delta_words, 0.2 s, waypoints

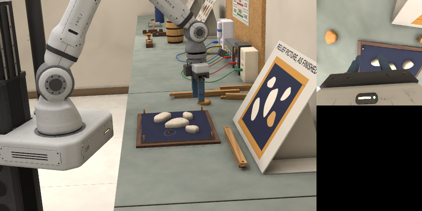R 116 459 1572, 1 100 0, 23 -1 -97, 52. Camera 533, -1 30 96, 100 5 0

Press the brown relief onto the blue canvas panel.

R right 7 down 2 away 28 tipaway 1 cw 8
